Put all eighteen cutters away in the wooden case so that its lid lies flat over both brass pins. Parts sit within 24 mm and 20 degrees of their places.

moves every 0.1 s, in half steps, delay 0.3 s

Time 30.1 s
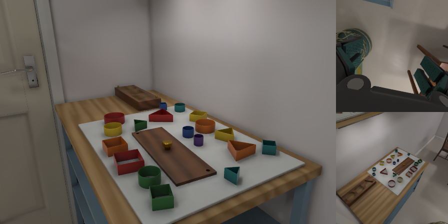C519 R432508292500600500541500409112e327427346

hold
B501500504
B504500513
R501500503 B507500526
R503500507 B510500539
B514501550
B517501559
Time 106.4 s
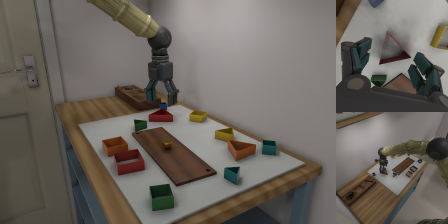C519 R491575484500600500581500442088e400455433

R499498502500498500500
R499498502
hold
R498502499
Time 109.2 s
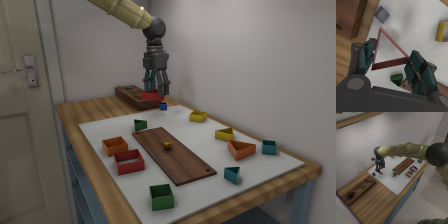C519 R485566496500600500562500422072e392455441

R470500559502536501500
R468500558502534501500
R468500558500534500500
R470500559501534498500
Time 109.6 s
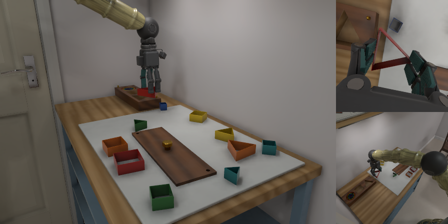C519 R479566509500600499539499408072e384460452

R468504558501534498500
R468508558502530501500
R470512555502522501500e478530536
R479516541500512500500
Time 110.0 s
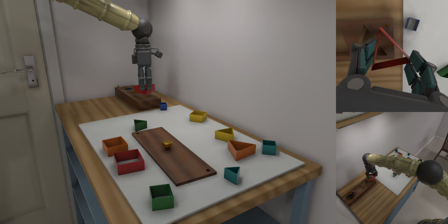C519 R473566520500600500516499401072e377465461

R488518523500504500500
R495510508
R499502502
hold
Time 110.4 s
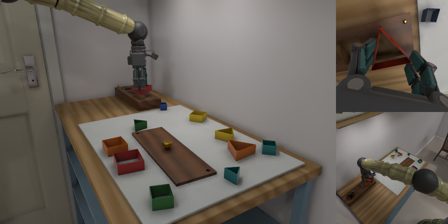C519 R466570532500600499498499400072e372471468

hold
R498514499500502500500
R497526501
R497532501
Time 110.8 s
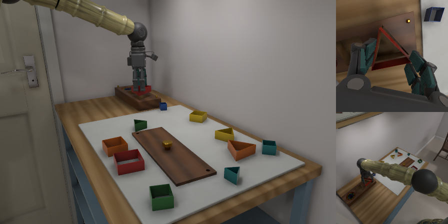C519 R466570533500600500499500400072e372472469

R498530499
R500526500
R500522500
R498514499
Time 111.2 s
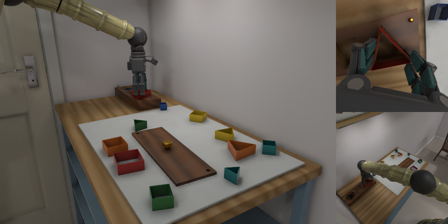C519 R466576533500600500498500400072e372473470

hold
R500498500
hold
hold
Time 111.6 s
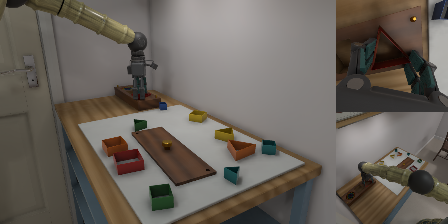C519 R466580533500600500498500400072e373475471

hold
R498498499500500500514
R500500500500500500507
R500500500
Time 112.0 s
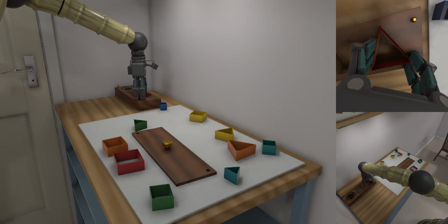C519 R466580533500600500498500400072e373475471

hold
hold
hold
R502486497
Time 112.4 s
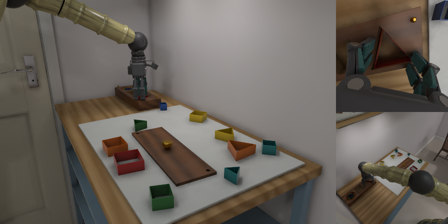C519 R466580533500600500498500400079e373475471

R506462490
R520452468500498500500
R540464436500492500500
R556482415500490500500e531472463
R560494408500488500500
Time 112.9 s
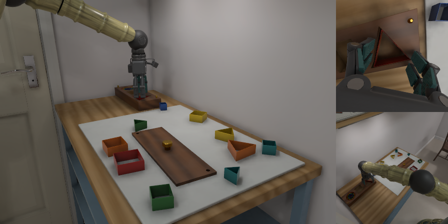C519 R467577532500600500498500400079e373473470

R559498410500486500500
R559498410500486500500
R560498408498486499500
R560500408498486499500
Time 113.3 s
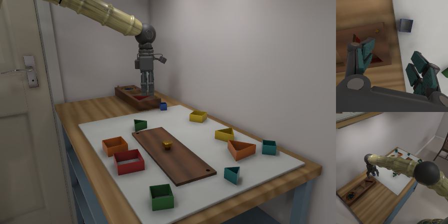C519 R477572515500600500505500400079e380467461

R559498410498486499500e546488456
R560498408500488500500e544490457
R559500410500488500500e549492453
R559500410498486499500
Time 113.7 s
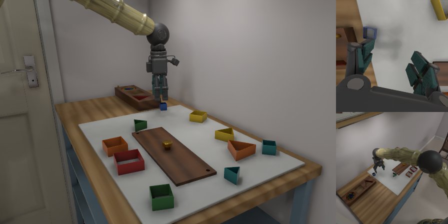C519 R491572495500600500516500401079e391462450

R560498408498486499500
R559498410500488500500
R559498410500488500500
R560498408498486499500
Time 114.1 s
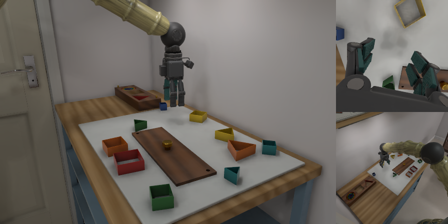C519 R504572475500600500526500404079e402460439

R559498410499486497500
R557498408499486497500e543506447
R557498408498486499500e545512448
R559498410500486500500e547514444
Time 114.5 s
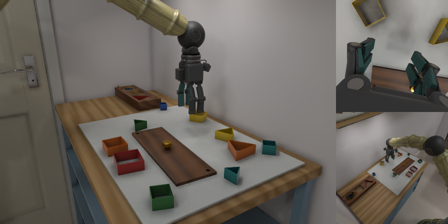C519 R518571454499600500536500407079e413460426

R559500410500488500500e546516442
R559500410498488499500e546520442
R555506416498488499500e543522447
R546514427500490500500e538524455
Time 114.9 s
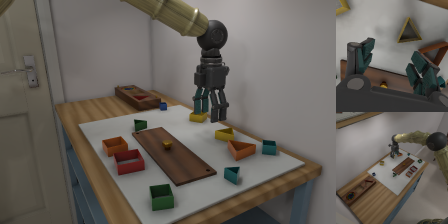C519 R531571434500600500546500411079e424462413

R534520446501494498500
R519524469
R507518488498500499500
hold
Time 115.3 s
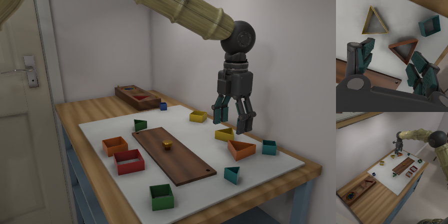C519 R542573417499600500553500415079e434467401

hold
hold
hold
R500516500500498500500
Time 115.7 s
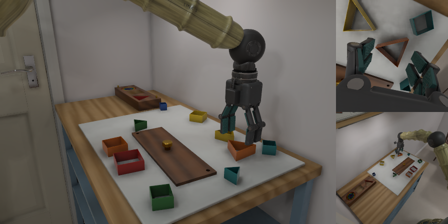C519 R546578411499600500555500416079e437470399

R497530501
R496530502
R498522503
R497512501
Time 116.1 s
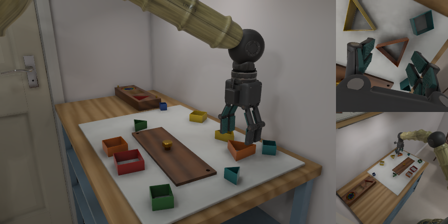C519 R546578411500600500555500417079e437470399

hold
hold
hold
hold
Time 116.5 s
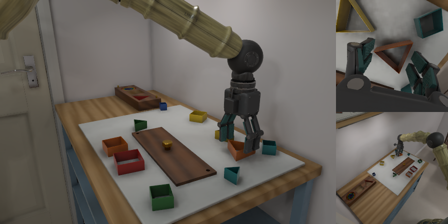C519 R546584411500600500555500417079e438472399

R500498500500500500477
hold
hold
hold
R497494501
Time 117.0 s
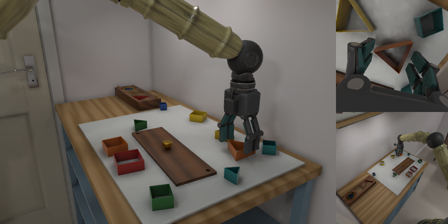C519 R546584411500600500555500417073e438472399

R497470501
R495444504
R484422521500498500500
R472418541500496500500
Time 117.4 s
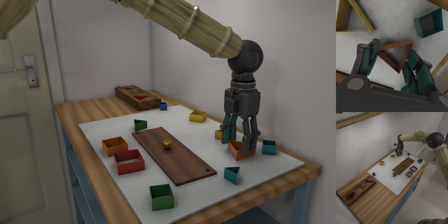C519 R546584411500600500555500417060e438472399

R455442564498492499500
R443472583500490500500
R441492590500490500500
R442500589500492500500
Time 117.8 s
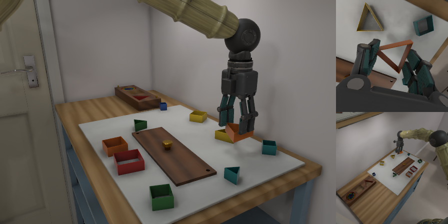C519 R543569416500600500556500417060e432465400

R439502589499492502500e460484548
R438498591502490501500e461488547
R438496591502490501500e462488545
R439498589500490500500
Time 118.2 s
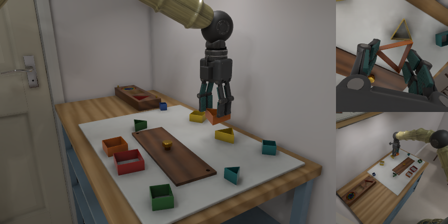C519 R531566435501600500562499422060e422459409

R441500590500490500500
R441498590502490501500
R439498589502490501500
R439498589500490500500
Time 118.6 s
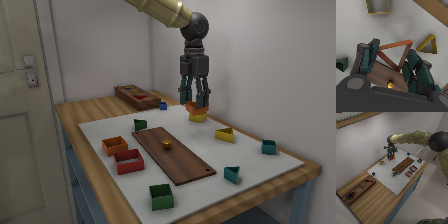C519 R517566455501600499568499427059e413456420

R441498590500490500500
R441500590502490501500
R442500589502490501500
R441500590500492500500e464508546
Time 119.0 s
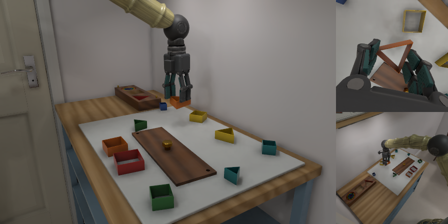C519 R504566475501600500573499432059e405455428

R438498591500492500500e463510548
R438500591500490500500e466512543
R440500588502490501500e470512540
R442500589502490501500
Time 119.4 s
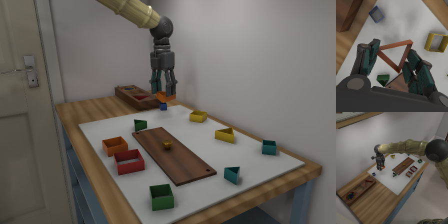C519 R491566495501600500578499437059e398456438

R441500590500490500500
R440502588500490500500
R447506578502492501500
R457510565502496501500
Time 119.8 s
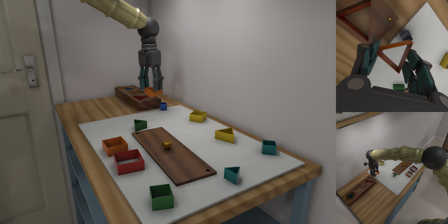C519 R478566515500600500582499443059e390459447

R471516543502498501500
R484518525
R494512510
hold
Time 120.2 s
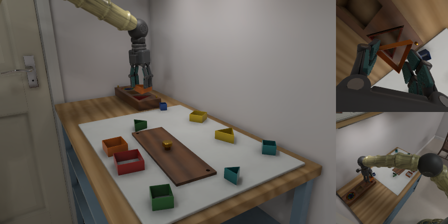C519 R466567532500600499586499448059e385464456

hold
hold
R499512497
R498526496500498500500
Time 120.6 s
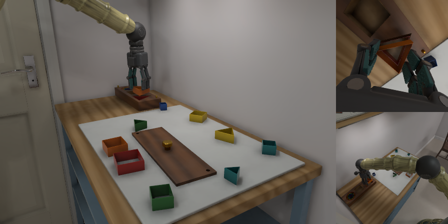C519 R464570536500600500586500449059e385465458

R498532499
R499530502
R500526500
R498524499
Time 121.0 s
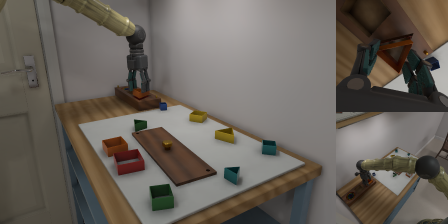C519 R464574535500600500586500449059e385466458

R498514499
R500504500
hold
hold
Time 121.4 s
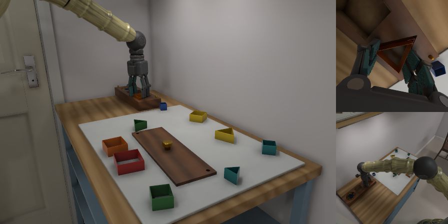C519 R464580535500600500586500449059e386468459

R500500500500500500515
R500500500500500500507
hold
hold
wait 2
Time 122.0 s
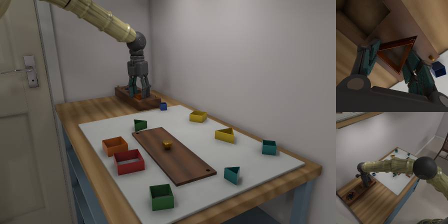C519 R464580535500600500586500449059e387468459

R498494499
R503474495e490492496
R510454485
R530458460500498500500
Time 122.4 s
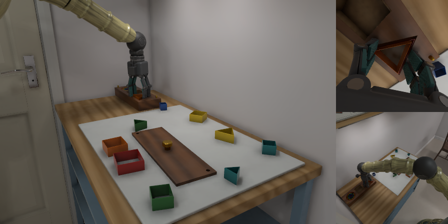C519 R464580535500600500586500449067e387468459

R552472431500494500500
R565488418500492500500
R566496417498490499500
R563498419498490499500
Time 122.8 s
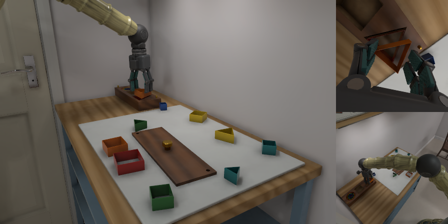C519 R469572529500600500587500451067e387465456

R563498419500492500500
R565498418500492500500
R564498417500490500500e539496456
R564500417498490499500e538498458
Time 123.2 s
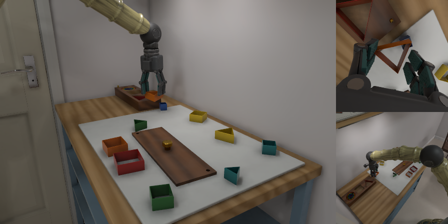C519 R482571513500600500590500456067e396461445

R564498417498490499500e541498453
R564498417500492500500
R564498417500492500500
R563500419498490499500
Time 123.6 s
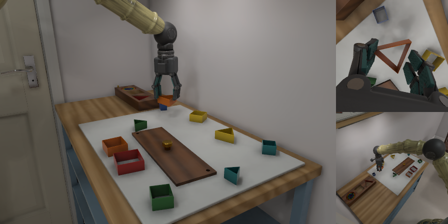C519 R498571492500600500593500464067e406460434

R564498417498490499500
R564498417498490499500
R564498417500492500500
R564498417500492500500
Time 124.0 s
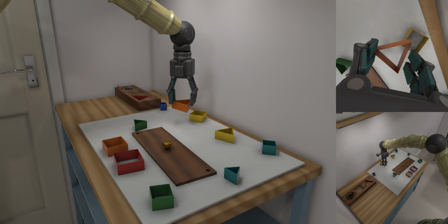C519 R512571474500600500596500471067e416460422

R563498419499490497500
R563500419499490497500
R562502421498492499500e537524460
R554512430500494500500e535526467
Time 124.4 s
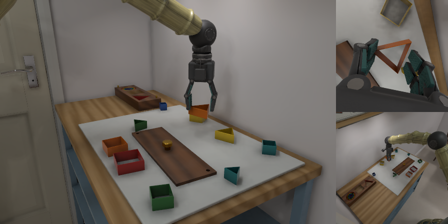C519 R525571458499600500597501476067e426463410

R542520444500494500500
R527522465
R512522484
R502512497
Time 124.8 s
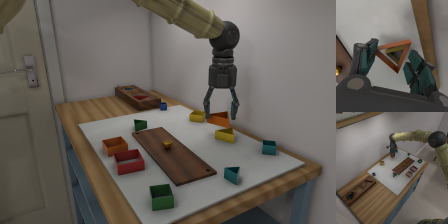C519 R540573439499600500599501483067e434468401

R498502499
hold
hold
hold
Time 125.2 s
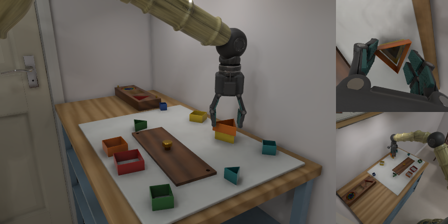C519 R543577435500600500599500485067e438471398

hold
R497470501500500500490
R494446506
R473444532500502500500
R449458562500504500500
R437476581498506499500
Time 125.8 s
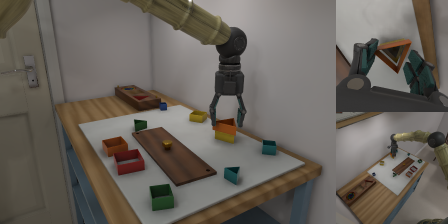C519 R543575435500600500599500484065e437470398

R434490583498510499500
R434500583500510500500
R434500583502510501500
R434498583502510501500
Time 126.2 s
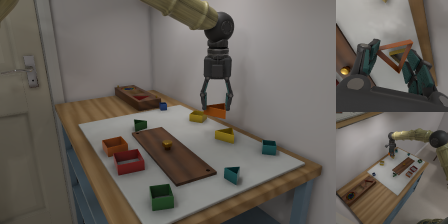C519 R534566447500600500598500482060e430464404

R432498582500510500500
R434500583500510500500e455490557
R435498585502510501500e456492555
R434500583502510501500
